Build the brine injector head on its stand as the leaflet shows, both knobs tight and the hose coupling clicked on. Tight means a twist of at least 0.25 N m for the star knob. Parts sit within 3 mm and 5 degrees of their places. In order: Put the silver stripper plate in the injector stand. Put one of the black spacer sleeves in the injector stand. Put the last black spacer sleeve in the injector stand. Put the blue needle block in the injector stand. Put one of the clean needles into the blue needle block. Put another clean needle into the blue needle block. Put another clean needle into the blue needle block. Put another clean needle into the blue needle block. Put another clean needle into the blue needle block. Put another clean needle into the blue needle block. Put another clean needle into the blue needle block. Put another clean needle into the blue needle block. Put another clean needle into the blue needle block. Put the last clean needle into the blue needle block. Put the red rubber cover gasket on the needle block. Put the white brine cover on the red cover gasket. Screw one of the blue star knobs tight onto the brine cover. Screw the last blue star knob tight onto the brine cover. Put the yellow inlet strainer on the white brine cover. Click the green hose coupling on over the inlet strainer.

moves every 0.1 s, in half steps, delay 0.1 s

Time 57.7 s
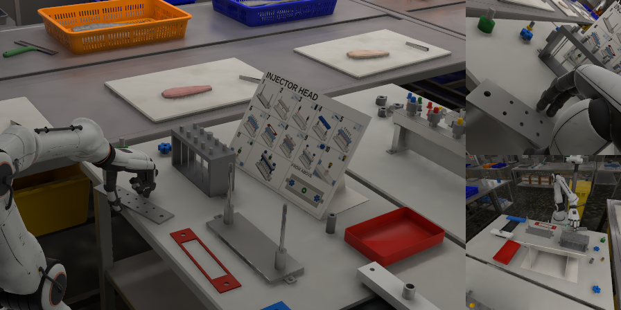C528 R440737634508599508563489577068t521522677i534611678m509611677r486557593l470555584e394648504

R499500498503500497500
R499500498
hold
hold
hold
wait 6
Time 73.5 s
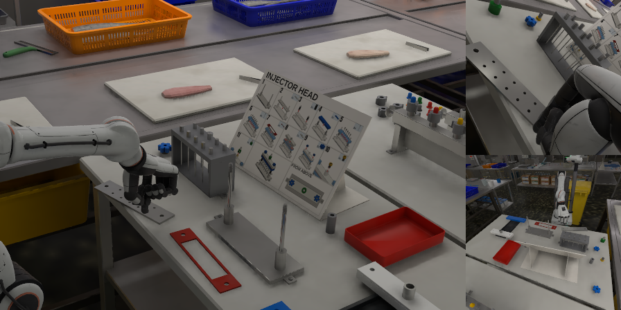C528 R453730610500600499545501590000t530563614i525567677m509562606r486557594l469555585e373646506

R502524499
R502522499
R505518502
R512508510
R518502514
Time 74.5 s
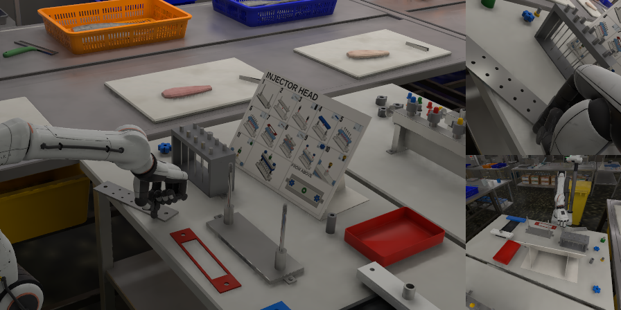C528 R459736616501600500544499590000t530562614i525565676m509562606r486557594l469555585e379644512

R515500518
R516500520504500499500i499506502
R516500520i499505502
R516500520504500499500
R512500515i499505502
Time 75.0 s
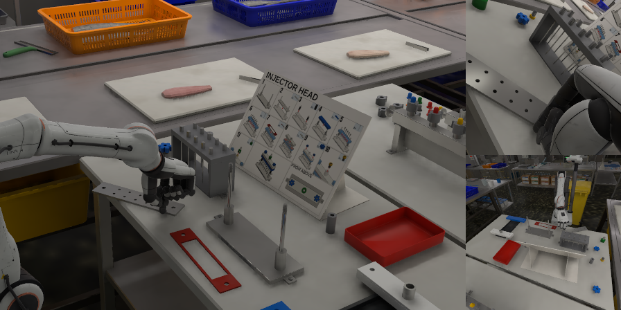C528 R463736621502600502544497590000t530563614i525567676m509562606r486557594l469555585e383643517

R508500510i499504501
R505500507i499504501
hold
Ri499506502
hold
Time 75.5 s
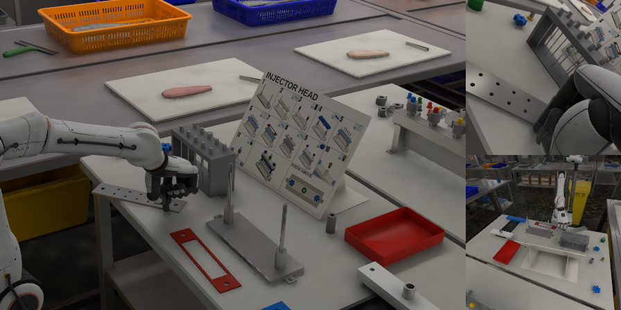C528 R465736623502600503544496590000t530562614i525566676m509562606r486557594l469555585e385642519

hold
R499498498
R499494498
R502486499
R503480501502500499500i500501500
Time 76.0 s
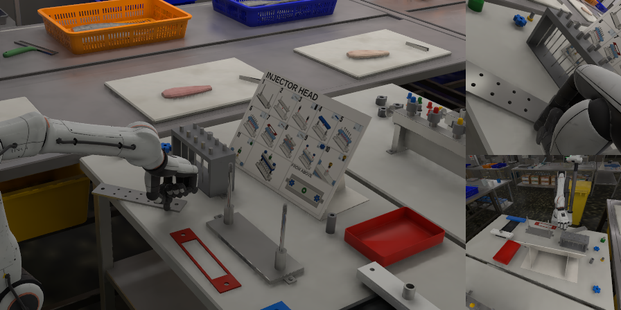C528 R465735623502600503544496590000t530563614i524571678m509562606r486557594l469555585e385642519

R507484506504500499500i500498499
R511492513506502498500i501496499
R513498518505500496500
R513500518505500496500
R513500518507500497500
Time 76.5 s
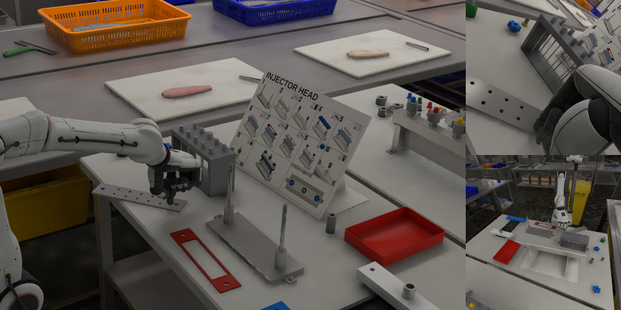C528 R468733627504600507544492589000t530563614i525569677m509562606r486557594l469555585e386642519

R513500517507500497500
R511506513506500498500
R505514507504500499500
R503516503
R500512500
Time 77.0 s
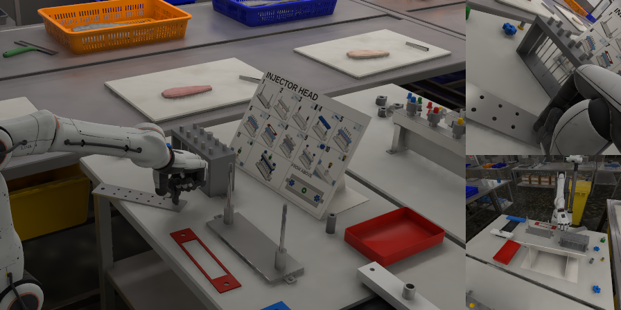C528 R470735631506599511544488589000t530563614i525568677m509562606r486557594l469555585e389642522

hold
R497506499
Ri499501500
hold
hold
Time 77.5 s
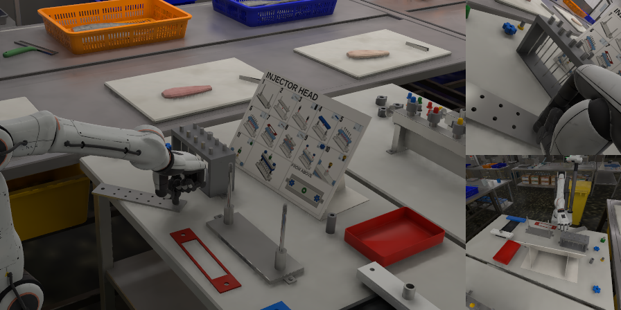C528 R470736631507599512544487589000t530563614i524568677m509562606r486557594l469555585e389642522

R498506501i499501501
R498504505i499502501
R497504514i500501500
R497502520
R496502523i499500500
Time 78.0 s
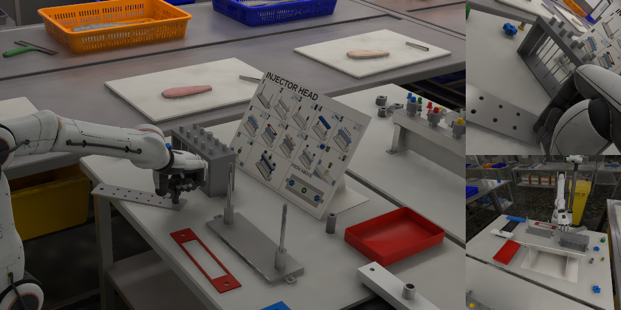C528 R470736633507599511544487589000t530563614i525567676m509562606r486557594l469555585e390642523

R494500524i499504502
R494500524
R495502526i499502501
R493502526
R490502525i499503501
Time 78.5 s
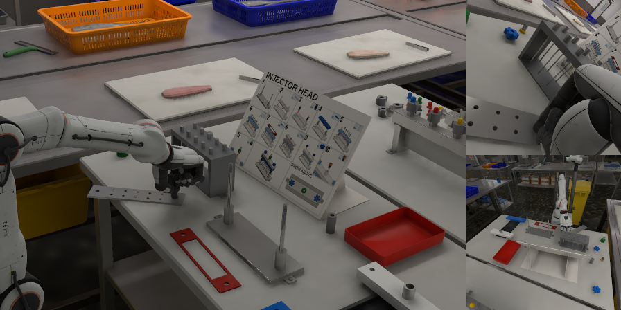C528 R469736640507599511544487589000t530563614i525566676m509562606r486557594l469555585e393642526

R490502523i499502501
R488502524
R488502524i499503501
R488502524i499502501
R488502524
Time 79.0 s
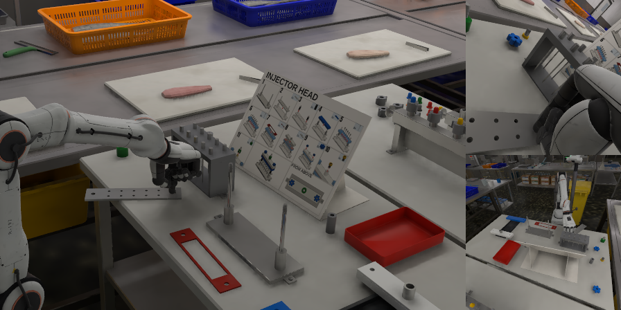C528 R467736647506599511544487589000t530563614i524568677m509562606r486557594l469555585e395642529

R487502522i499502500
R484502521i500502500
R482504520i499503501
R485504516i499507502
R489504511i499506502
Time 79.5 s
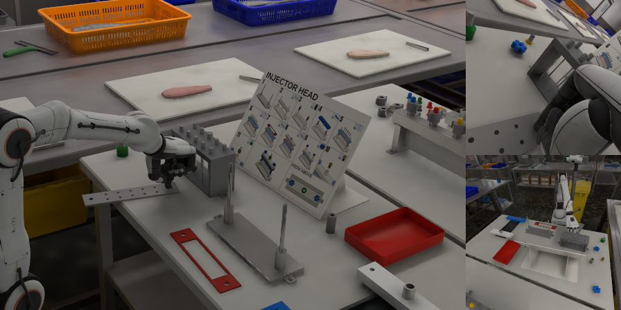C528 R463736653507599511544487589000t530563614i524569677m509562606r486557594l469555585e396642532

R495504504i499502500
Ri499504501
Ri499502500
R497504499i501494498
Ri501492497
Ri502490497
R494504496i500497499
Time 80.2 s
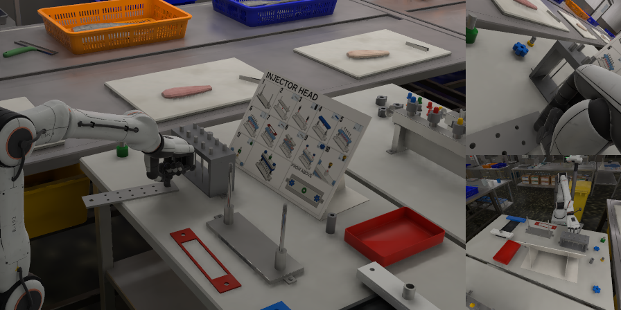C528 R462736654507599511544487589000t530563614i524569676m509562606r486557594l469555585e396642533

R489504493i501495498
R486502490i501492497
R484502491i501492497
R483502494i502491496
R483502494i502489495
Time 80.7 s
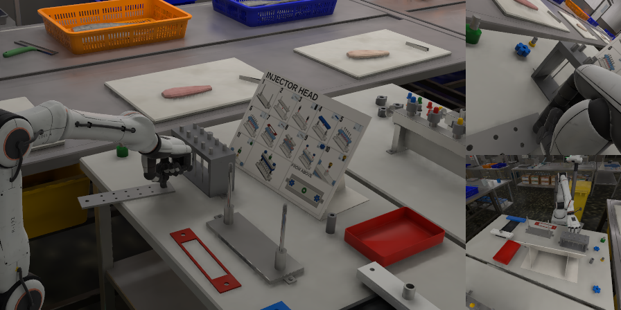C528 R460736653507599512544487589000t530563614i525564675m509562606r486557594l469555585e395642531

R484502491
R488500492i501493497
R492498495
R495498498i501497499
Ri500498499
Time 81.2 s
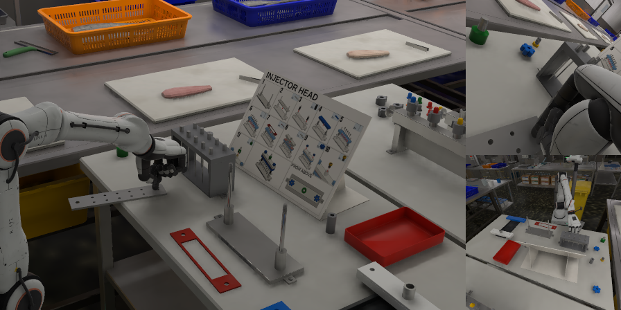C528 R457736652507599511544487589000t530563614i527556672m509562606r486557594l469555585e394642529

hold
hold
Ri500499500
R502498499i500501500
R504500500
R507502502
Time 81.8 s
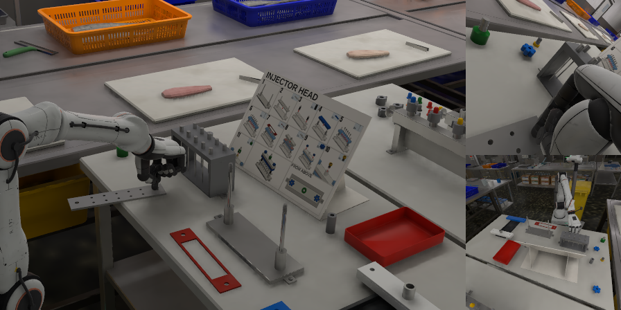C528 R457736652506599511544487589000t530562614i526557672m509562606r486557594l469555585e394642529

R507500502i498507503
R506500500i498509504
R504500500i498510504
Ri498510504
Ri498508503
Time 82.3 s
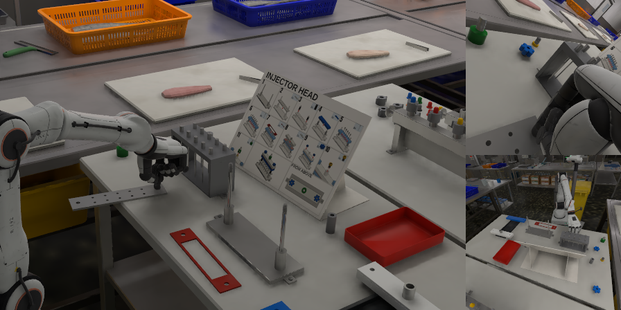C528 R458736653506599511544487589000t530563614i526558672m509562606r486557594l469555585e394642530

hold
hold
R504502499i499505502
R504502500i499504502
R506502500
R506502500i499503501
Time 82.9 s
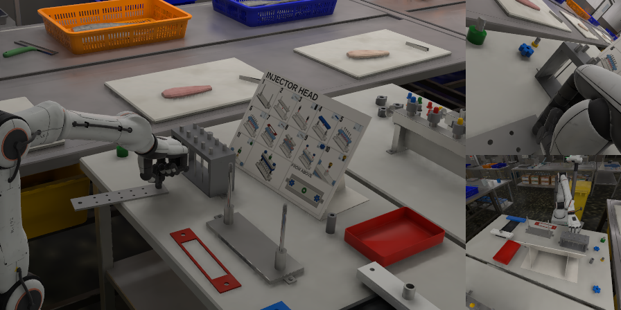C528 R458736653506599511544487589000t530563614i526561673m509562606r486557594l469555585e395642531

R506502500i500501501
Ri500500501
Ri500500501
Ri500501500
Ri500498499
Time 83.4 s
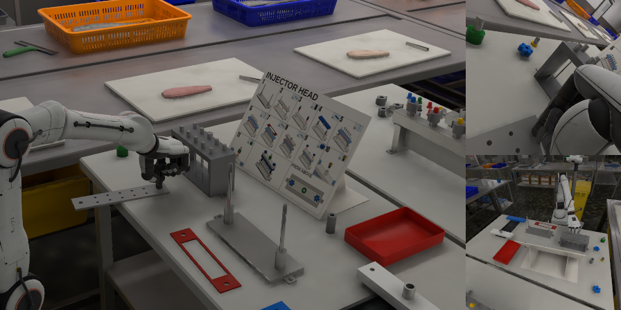C528 R459736653506599511544487589000t530562614i526558673m509562606r486557594l469555585e395642531

Ri499502500
R501498497i499503501
R501488497i499504501
R499476498
R494464496501496502500i499503502
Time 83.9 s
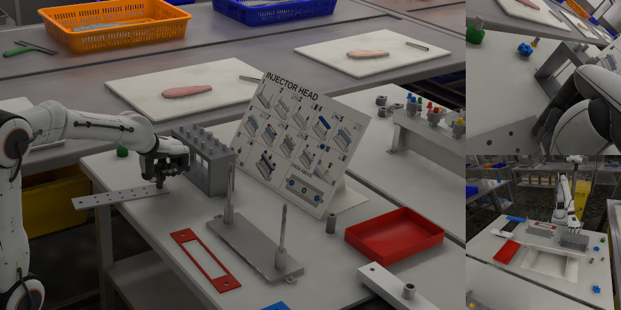C528 R459736653506599511544487589000t530563614i526560673m509562606r486557594l469555585e395642531

R486460492498490505500i499505503
R475472486497480510500i499505502
R464486484497472514500
R461494481496470517500
R461492481496470517500
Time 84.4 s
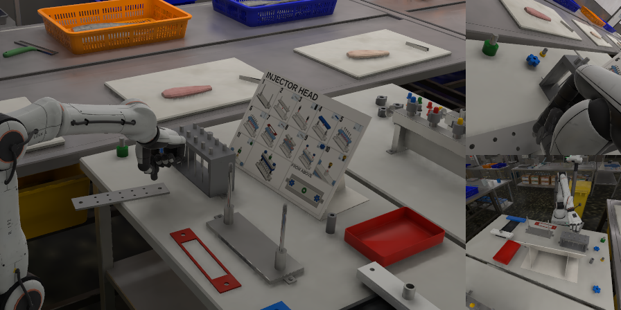C528 R454728651499600510532491594000t530562614i525565676m509562606r486557594l469555585e394642528

R461494483496470517500
R461494483496468517500
R459496481494468517500
R461496481494470517500
R461496481494470517500
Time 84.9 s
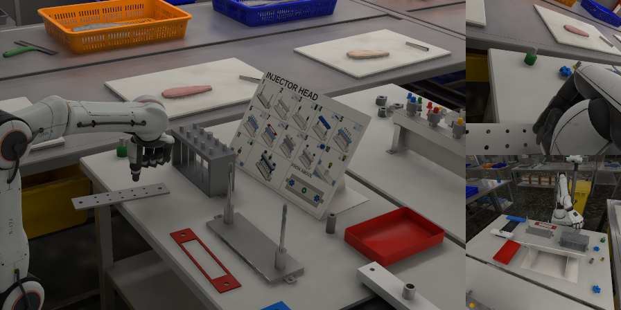C528 R442727645484599503505498600000t530562614i525565676m509562606r486557594l469555585e395642530

R461494481494468517500
R459494483494468519500
R461496483494470519500
R461498483494470517500
R460496485496470517500
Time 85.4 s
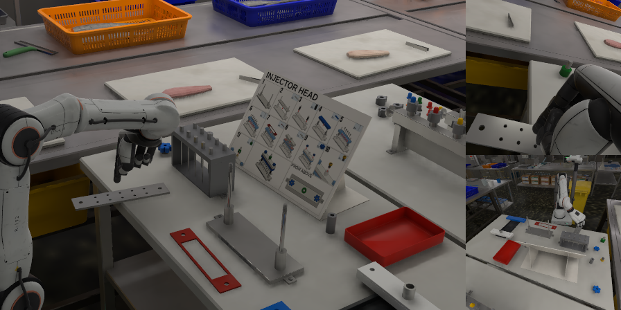C528 R431725640471595492476501597000t530562614i525565676m509562606r486557594l469555585e400643536

R468498489496478512500
R479498491495486510500
R489498493496492506500
hold
hold
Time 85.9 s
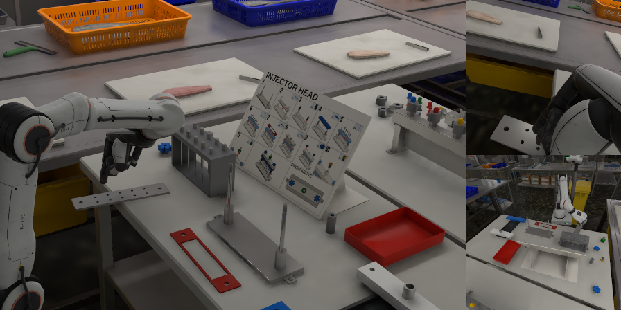C528 R423725637464592483459501591000t530562614i525565676m509562606r486557594l469555585e403644540

R499500498501500502500
hold
hold
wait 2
Rt500501503i499507502
Rt499498525i497526507m499501516
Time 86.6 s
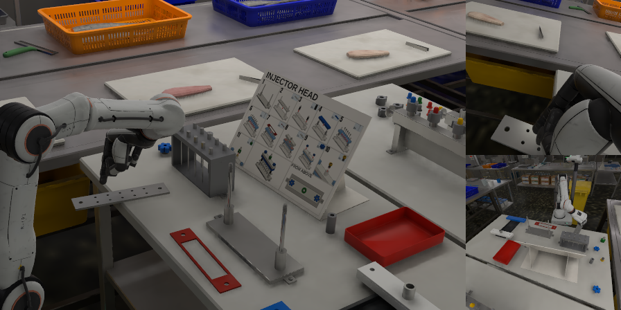C528 R423725637464592483459501591000t530562614i525565676m509562606r486557594l469555585e403644541

Rt495475554i501554507m498514544
Rt491442558i507570501m498554566
Rt493428535m500581553l501501500
Rt497446509i507529496m502570526
Rt500477498i504515497m502536504
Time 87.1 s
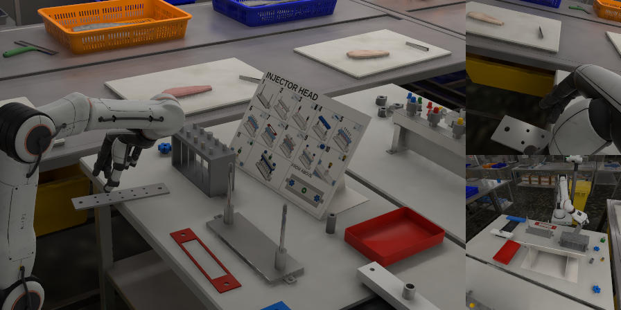C528 R423725637464592483459501591089t522510678i529630682m507610674r486557594l469555585e403644541

Rt500492498i503513496m501512499
hold
hold
Ri500501500
Rt500502501i500498501m500498500
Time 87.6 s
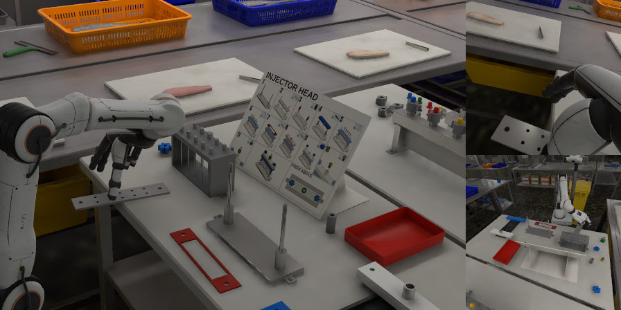C528 R423725637464592483459501591136t521485675i534648677m509649678r486557594l469556585e403644541

R499500498t500504501i500496502r500500499l501500499
R499504498t500501500i500497501m500499500l501500500
R499508498t500504501i500495500m500495500
R500510500t500509501i500494500m500491500
R500510500t500513501i500493499m500488500
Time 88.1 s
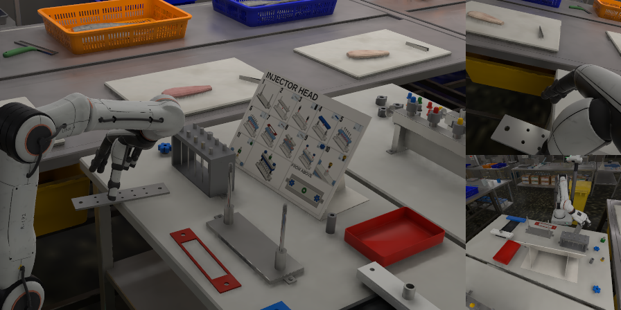C528 R423726637464592483459501591136t521487676i533642679m509646678r486557594l470556584e404644541

R502510499m500488500
R501510497i500494499m500488500
R501510497t500503498i500490499m500488500
R501510497t500508499i500489500m500488500
R501508497t500511500i500489500m500488500
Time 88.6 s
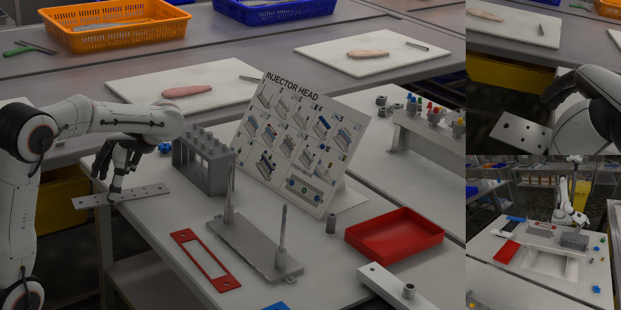C528 R423729638464592483459501591106t522501677i533630678m509627678r486557594l470556585e404644542

R499506498t500512500i500488500m500495500
Rt500512500m500495500
R499500498i501495500m500496500
Rt500503500i501498500
Rt500502500i500498500
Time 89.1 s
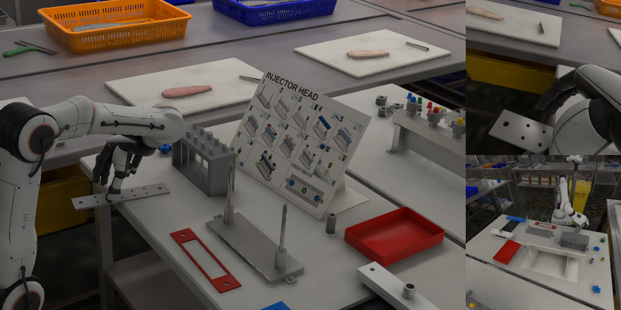C528 R423731638464592483459501591075t522518677i533614678m509615678r486557594l470556585e405645542

Rt500506500i499495500m500497500r500500497l500500497
Rt500501500i499500500m500501500r500500501l500499500
R500502500i500501500m500501500r500500501l500500501
R500506500
R499512498
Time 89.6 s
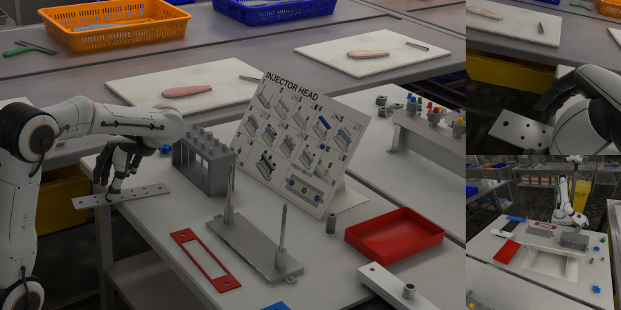C528 R423731638464592483459501591071t522520677i533612678m509613678r486557594l470555585e405645542

R499516496
R499518496
R501518497
R501516497
R501514497
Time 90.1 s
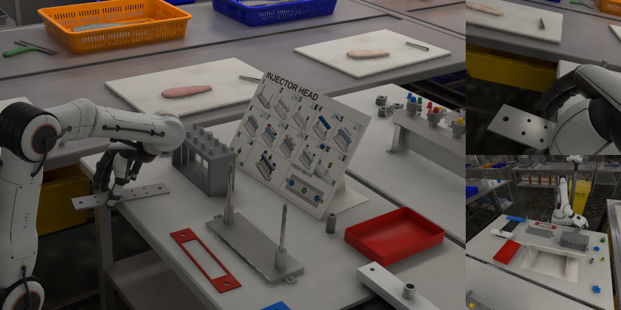C528 R423736638464592483459501591072t522520677i533613678m509613678r486557594l470555585e405645543

R499510498
R499506498
hold
hold
R499498498
R497498497m501500500
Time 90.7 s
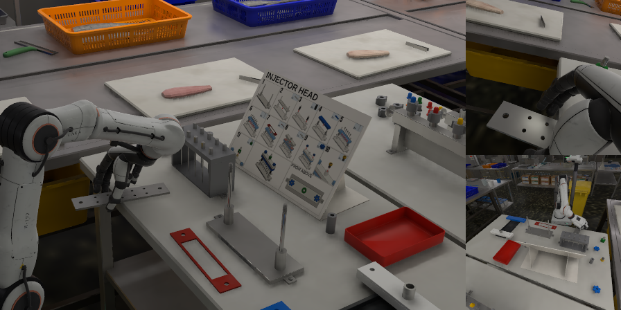C528 R423738638464592483459501591072t522520677i533613678m509613678r486557594l470555585e406645544

hold
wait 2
Rt500505500i500495500m499495500
hold
Rt500505500i500495500m500495500
Rt500504500i500495500m500495500
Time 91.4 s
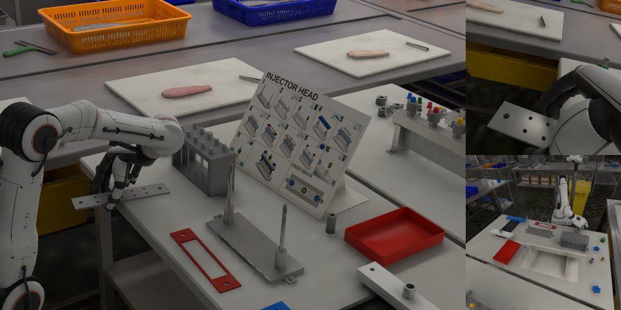C528 R423738637464592483459501591065t522523677i533609678m509610678r486557594l470555585e406645544

Rt500504500i500495500m500495500
Rt500504500i500495500m500495500
Rt500504500i500495500m500495500
Rt500499500i500495500m500495500
Rt500504499i500498499m500498499
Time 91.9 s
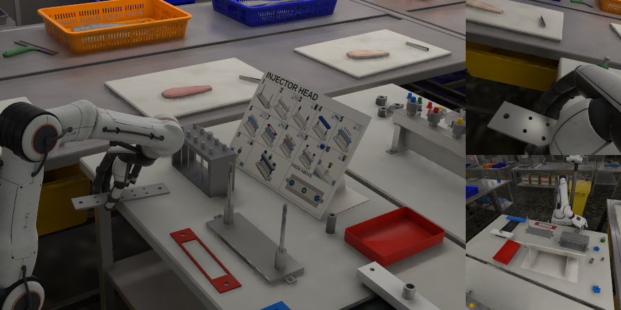C528 R423738637464592483459501591054t522528677i533603678m509603678r486557594l470555585e406645544

Rt501516497i499494499m500494498r500500496l501500497
Rt502528494i499490497m500490496l501500496
Rt502530493i499487497m499488496r500500496l501501496
Rt502529493i499486497m499486496r500500496l501501496
Rr500500496l501501496
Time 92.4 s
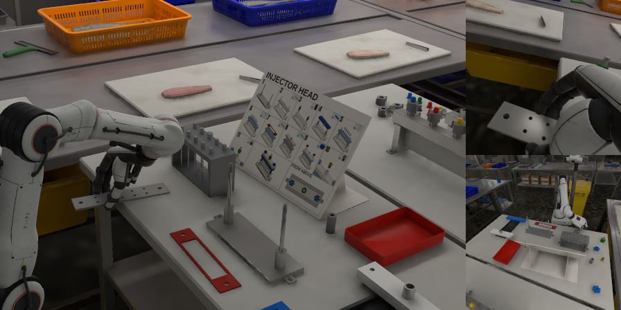C528 R423738637464592483459501591050t522530676i534601678m509601677r486557590l470556581e406645544

Rr500500496
Rr500501496l500501497
hold
Rr499501496l500501497
hold
